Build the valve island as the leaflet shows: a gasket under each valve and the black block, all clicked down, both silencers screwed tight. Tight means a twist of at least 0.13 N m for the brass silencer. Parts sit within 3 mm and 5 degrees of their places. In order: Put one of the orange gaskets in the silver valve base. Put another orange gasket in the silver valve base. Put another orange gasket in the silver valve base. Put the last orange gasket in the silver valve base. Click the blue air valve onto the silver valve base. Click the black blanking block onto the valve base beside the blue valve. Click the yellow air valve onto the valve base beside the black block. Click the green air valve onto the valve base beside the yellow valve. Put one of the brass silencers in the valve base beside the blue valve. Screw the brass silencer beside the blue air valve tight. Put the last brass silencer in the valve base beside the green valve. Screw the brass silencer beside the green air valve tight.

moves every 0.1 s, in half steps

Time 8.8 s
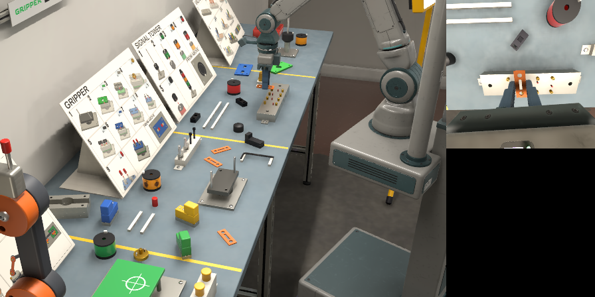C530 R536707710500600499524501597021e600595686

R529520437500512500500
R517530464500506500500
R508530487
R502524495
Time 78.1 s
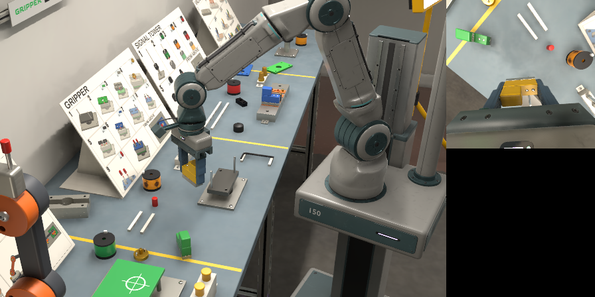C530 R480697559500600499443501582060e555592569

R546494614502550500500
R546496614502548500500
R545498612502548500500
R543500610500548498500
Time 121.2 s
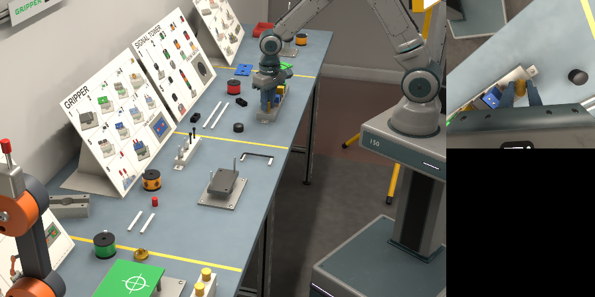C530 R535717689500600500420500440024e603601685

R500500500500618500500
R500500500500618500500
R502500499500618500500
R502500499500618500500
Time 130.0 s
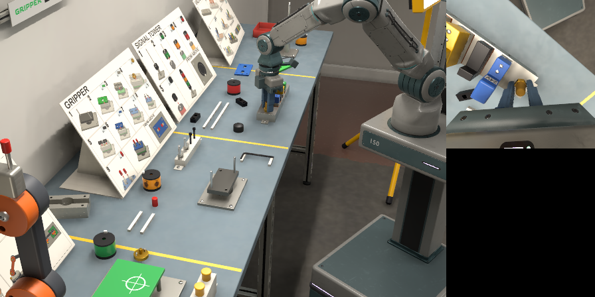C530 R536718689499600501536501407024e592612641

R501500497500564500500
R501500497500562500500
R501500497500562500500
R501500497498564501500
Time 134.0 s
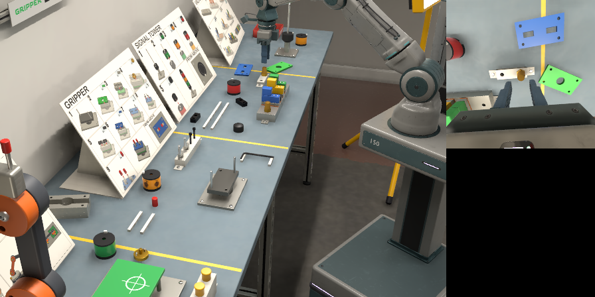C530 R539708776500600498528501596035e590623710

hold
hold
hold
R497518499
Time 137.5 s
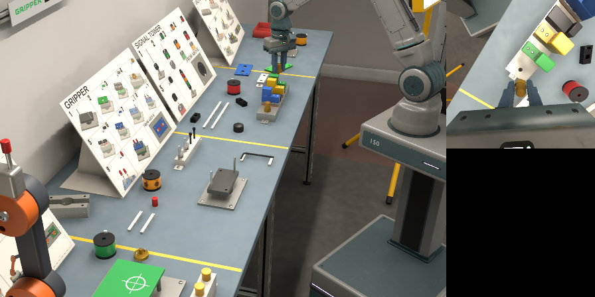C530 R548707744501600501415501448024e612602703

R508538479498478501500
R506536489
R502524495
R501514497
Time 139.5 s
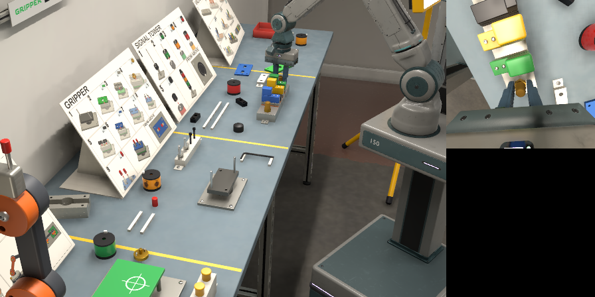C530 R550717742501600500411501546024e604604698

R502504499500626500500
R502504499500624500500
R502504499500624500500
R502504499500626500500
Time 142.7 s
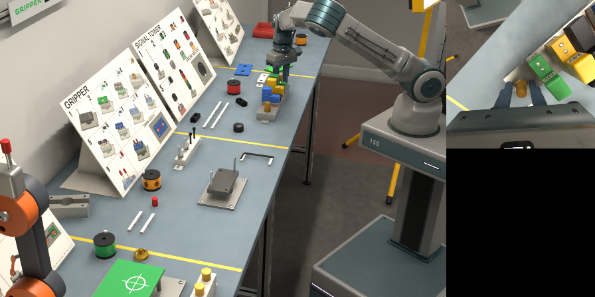C530 R550718742501600500422501437034e572629662

R500492500500406500500e519472513
R500494500500382500500
R500498500500378500500
R500498500500378500500
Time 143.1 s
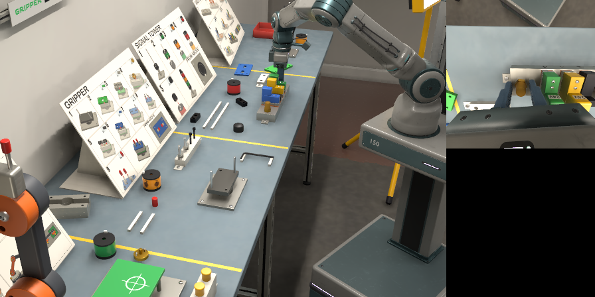C530 R550717741500600501493501400034e577623666

R502500499500378500500
R502500499500376500500
R500500500500376500500
R500498500500378500500
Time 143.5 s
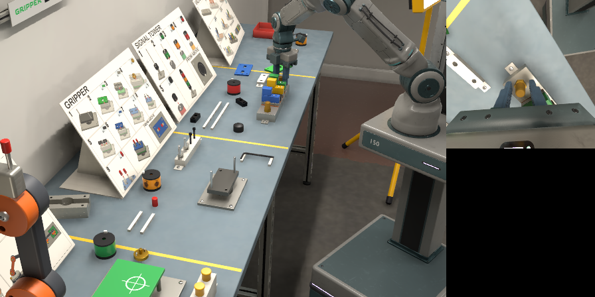C530 R551717741499600501572501430034e583615672

R500500500500378500500e526476528
R500500500500378500500
R500500500500378500500
R500498500500376500500
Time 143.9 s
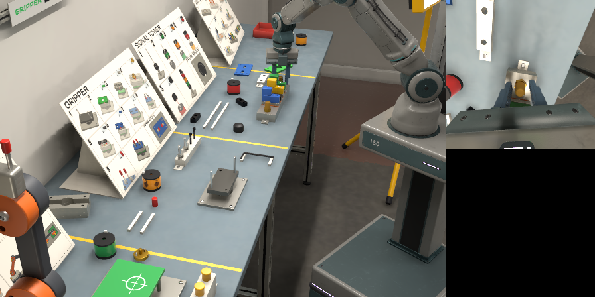C530 R552717742499600500600501510034e589610678

R500500500500376500500
R500500500500378500500
R500500500499378498500
R502498499500378500500
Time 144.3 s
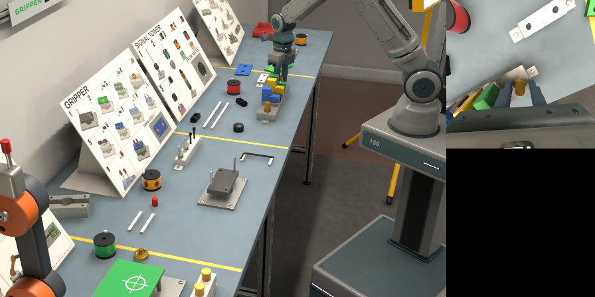C530 R551717742500600499556501583034e595607685

R500500500500378500500
R500500500500378500500
R500500500500376500500
R500500500500376500500
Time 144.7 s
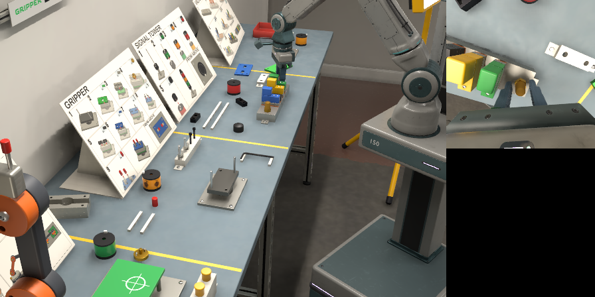C530 R551717743500600499473501596034e600605691

R500500500500378500500
R500500500500378500500
R500500500500386500467
R500498500500426500500
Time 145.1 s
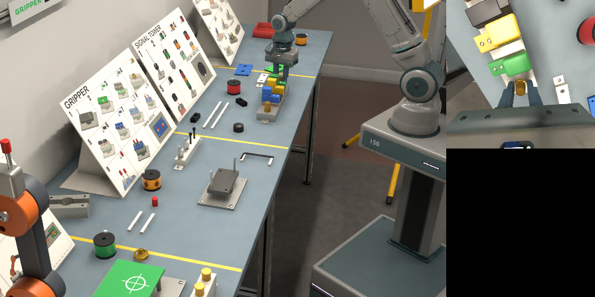C530 R550717743501600500411501546024e604604697

R502500499500470500500
hold
R502500499500508500500
R501500497500550500500
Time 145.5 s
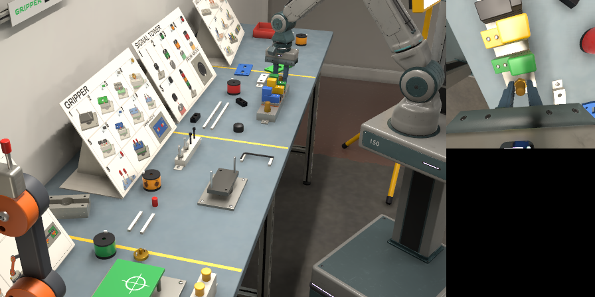C530 R550717743501600500410501545024e605604698

R501500497500594500500
R502500499500618500500
R502500499500624500500
R500500500500624500500
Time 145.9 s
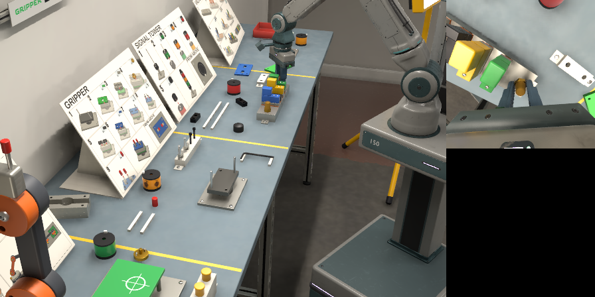C530 R551717743500600499472501596024e601605693

R500500500500624500500e471510465
R500500500500622500500
R500500500500622500500
R500500500500622500500
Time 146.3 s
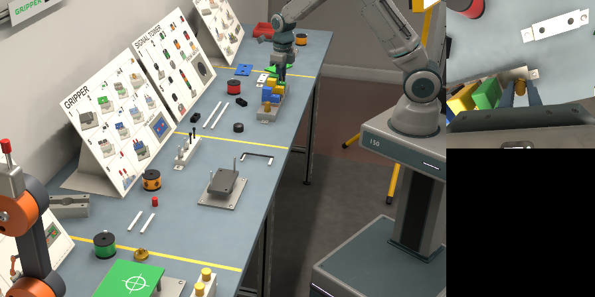C530 R551717742500600499555501583024e596606686

R498500501500624500500
R501500502500624500500
R501500502500624500500
R501500502500622500500
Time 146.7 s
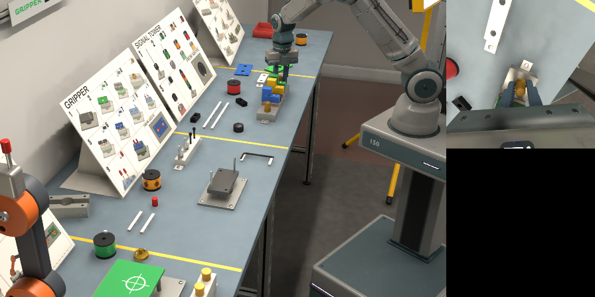C530 R551717741499600499599501511023e590609680

R501500502500622500500
R501500502502624499500
R503500501502624499500
R503502501502622499500
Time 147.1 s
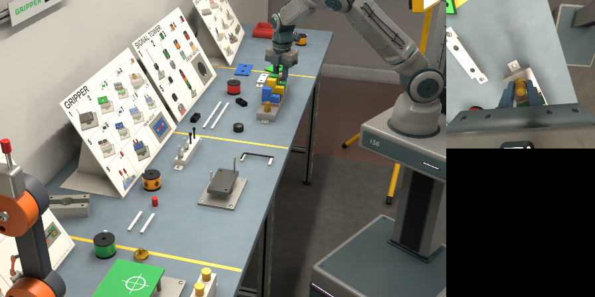C530 R551717741499600500572501431023e585614673

R504502503500622500500e466534465
R504502503500624500500
R505500502499624498500
R504500500501624497500
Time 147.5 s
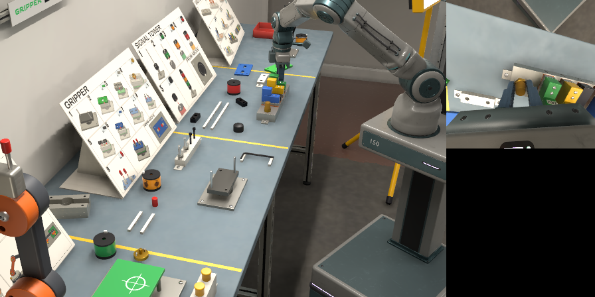C530 R550717741499600501504501400024e578621667

R504500500499622498500
R504500500499622498500
R504500498499614498500
R504500498499576498500
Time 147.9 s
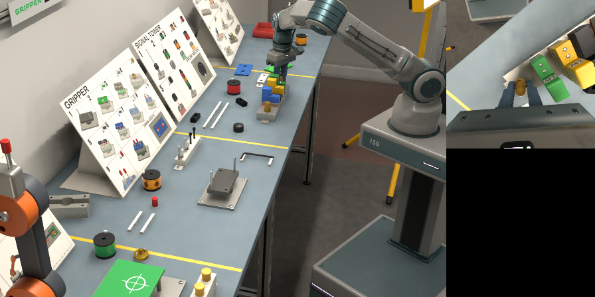C530 R550717742500600501423501437024e573628662

hold
hold
hold
R504500498499500498514
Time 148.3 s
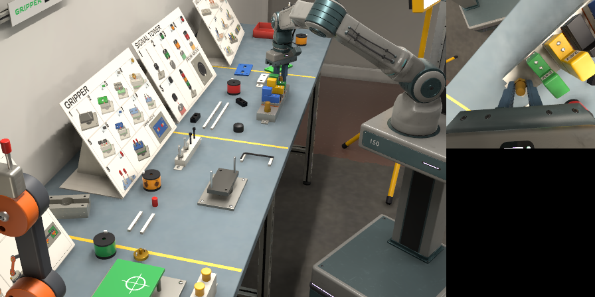C530 R550717742500600501419501441024e572629661

R504500498499500498510
hold
R500502500500498500500
R500502500500474500500e501498502
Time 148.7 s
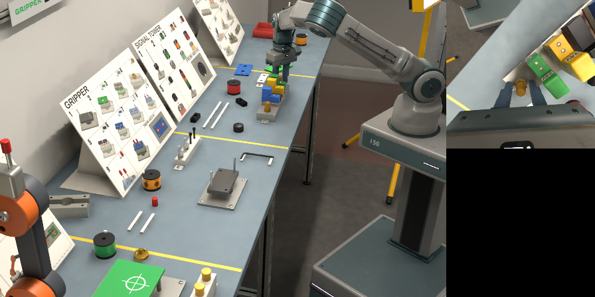C530 R550717741501600501420501440034e572629661

R500500500500430500500
R500500500500396500500
R501498502500384500500
R501498502500382500500
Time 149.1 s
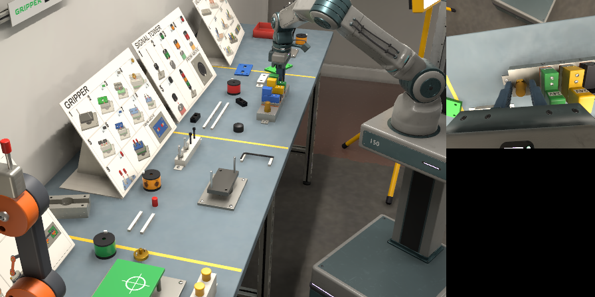C530 R550717741500600501468501405034e576624665

R500498500500382500500
R500500500500382500500e525470526
R500500500500382500500
R500500500500382500500
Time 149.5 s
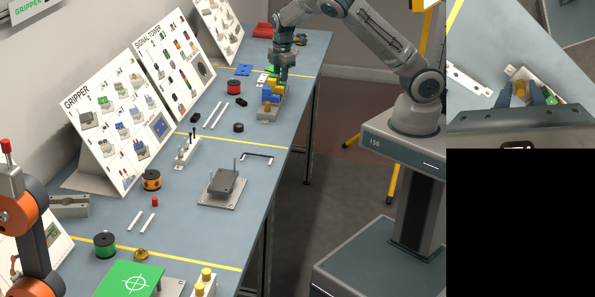C530 R551717741499600501558501419034e581617670

R502498499500382500500
R502500499500382500500
R502500499500382500500
R500500500500382500500
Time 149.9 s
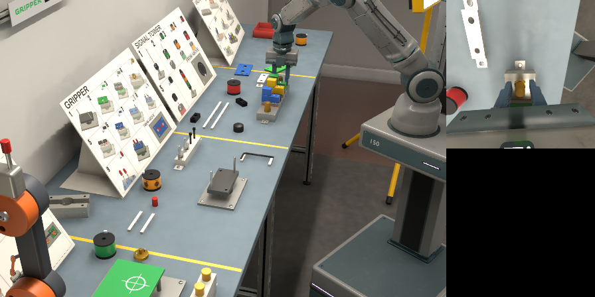C530 R552717741499600500599501489034e588611677

R500498500500382500500
R500500500500382500500
R501500502500382500500
R502500499500382500500
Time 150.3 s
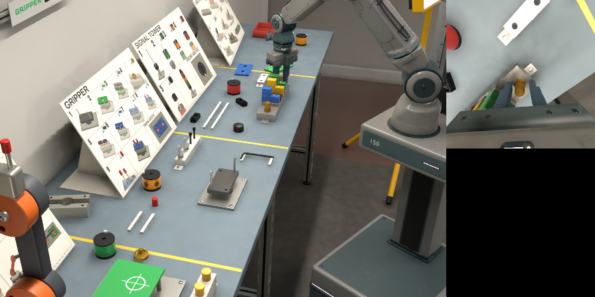C530 R552717742499600500581501559034e593608683

R500498500500382500500
R500500500500384500500
R498500501500384500500
R500500500500382500500
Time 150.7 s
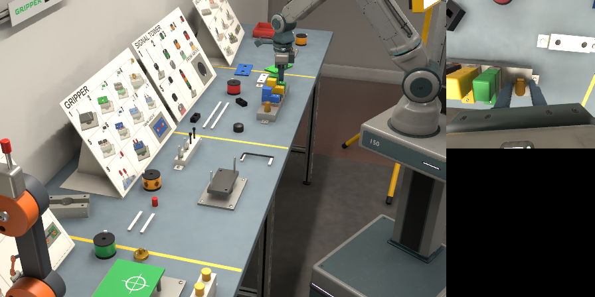C530 R551717743500600499501501600034e598606690

R500500500500382500500
R500500500500382500500e516496521
R500500500500382500500
R499500498500382500500
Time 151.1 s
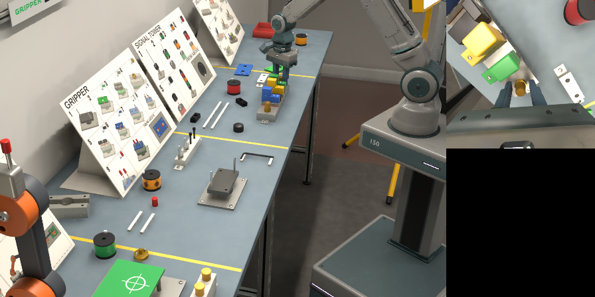C530 R550717743501600499426501567034e602605695

R500498500500382500500
R500498500500382500500
R500500500500382500500
R500500500500382500500
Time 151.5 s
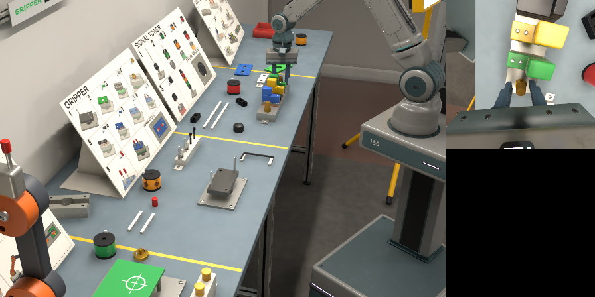C530 R550717742501600500401501489034e606604700

R500500500500382500500
R500500500500408500467
R500500500500452500500
hold
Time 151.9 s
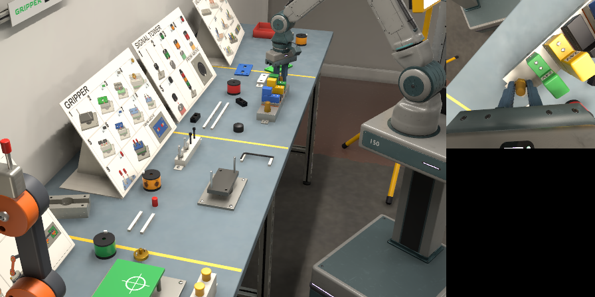C530 R550717742501600501419501441023e609604704

hold
R502500499500526500500
R502500499500570500500
R502502499500604500500
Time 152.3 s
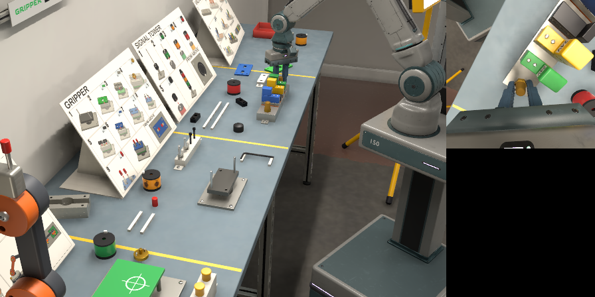C530 R550717742501600500405501468023e608604703

R502500499500618500500
R502502499500618500500
R502502499500618500500
R502502499500618500500
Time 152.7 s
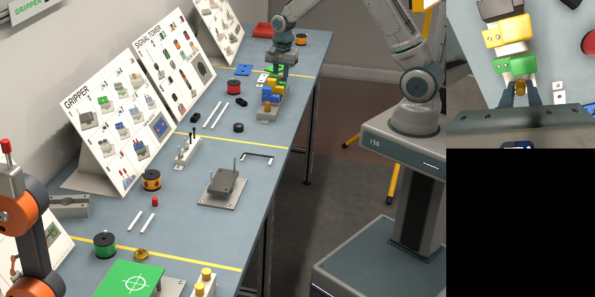C530 R550717742501600500413501549023e604604698

R502502499500618500500
R502502499500618500500
R502500499500618500500
R500500500500618500500
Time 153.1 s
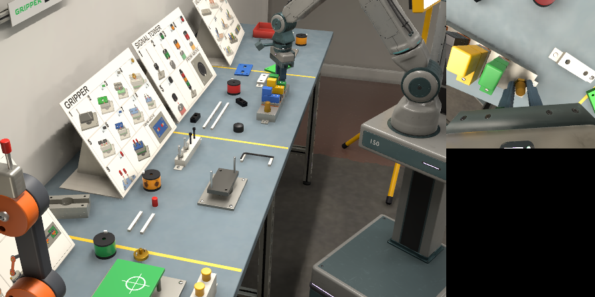C530 R551717743500600499478501598023e600605692

R500500500499618498500
R500500500499618498500
R501502502500618500500
R501502502500618500500
